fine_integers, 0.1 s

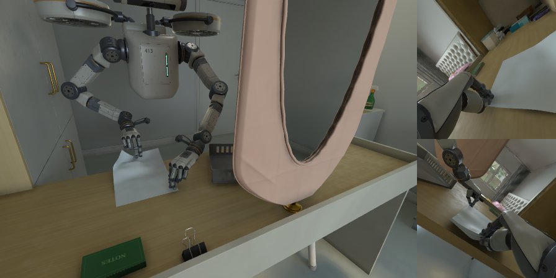R 243 -144 51, 48 2 -87, 87 3 48, 0, tips 15 38 126, 25 49 125, 6 51 126, -10 43 56, -22 42 51. L 484 -59 14, 22 -34 -91, -51 76 -41, 0, tips 15 -45 123, 24 -49 125, 6 -49 125, -10 -43 56, -22 -42 51. Camera 1089 -229 438, -83 43 -36, 45 89 2
24255,-14441,5074,19044,19787,5126,0,1530,3796,12583,2462,4869,12524,616,5137,12630,-1044,4263,5603,-2180,4157,5117,48436,-5869,1424,-8549,28416,-6050,0,1529,-4462,12263,2427,-4928,12543,630,-4933,12512,-1021,-4325,5621,-2201,-4154,5064

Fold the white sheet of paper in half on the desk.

23535,-14397,3195,18543,19250,5899,0,1635,5546,11996,2235,4225,12307,558,4398,12304,-1059,4231,5608,-2107,4073,5184,48394,-5809,1099,-8566,28434,-5968,15,1623,-5095,12026,2224,-4249,12226,557,-4399,12239,-1037,-4340,5609,-2166,-4157,5052
